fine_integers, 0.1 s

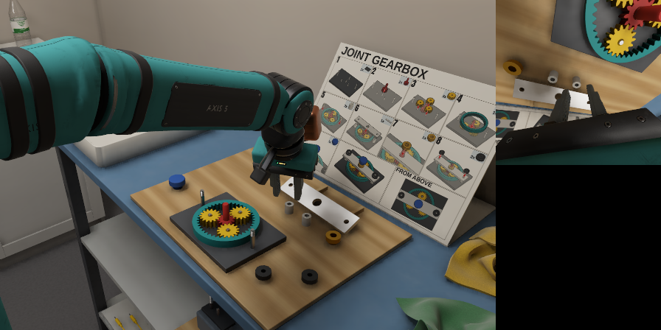R 638 -19 68, 29 9 -95, -28 96 0, 32. Camera -35 -408 591, 70 50 -51, 58 -81 -1
63815,-1874,6822,-4060,28107,629,3170

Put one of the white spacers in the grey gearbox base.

64650,-1970,5779,-4026,28070,612,3170
